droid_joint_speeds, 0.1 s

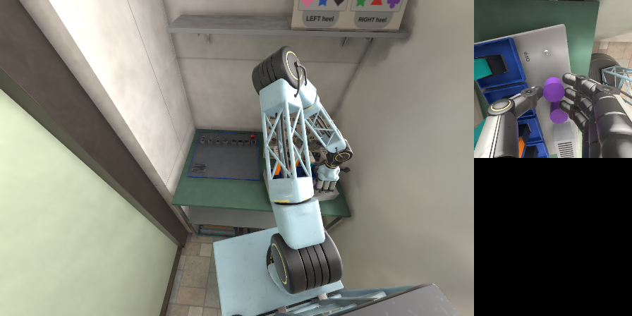R joints 1 54 -56 128 72 41 91, 396 -373 122, -3 -4 -100, -94 33 2, 37, tips 0 -30 176, 30 25 177, 0 31 178, -30 24 177. Torso joints 604. Base. Camera 15 187 951, 62 -14 -77, -22 -98 0

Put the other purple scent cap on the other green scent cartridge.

[0.00, -0.04, 0.00, 0.02, 0.03, -0.02, -0.06, 0.75, 0.000, -0.021, 0.000, 0.000, 0.009, 0.000, 0.000, 0.022, 0.000, 0.000, 0.009, 0.000, 0.000, 0.000, 0.000, 0.00]
